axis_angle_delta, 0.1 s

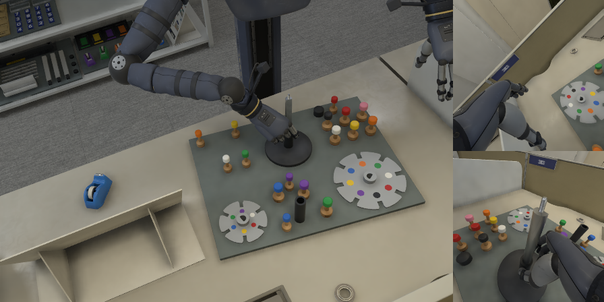R 446 -58 88, -23 40 -89, 87 50 0, 17, tips 17 25 124, 16 70 125, 6 45 62, -10 43 56, -22 42 51. L 571 250 303, 0 0 -100, -100 0 0, 96, tips 15 12 123, 21 -106 124, 4 -106 125, -13 -107 122, -28 -104 102. Camera 1249 -313 1045, -63 6 -77, 21 97 -10

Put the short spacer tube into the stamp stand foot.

right position: 0.0 0.0 0.0; gripper: 2.3; thumb: 0.0 -0.5 0.0; index: 0.0 0.3 0.0; middle: 0.0 -0.2 0.7; ring: 0.0 -0.1 0.5; little: 0.0 -0.2 0.4
left position: 0.0 0.0 0.0
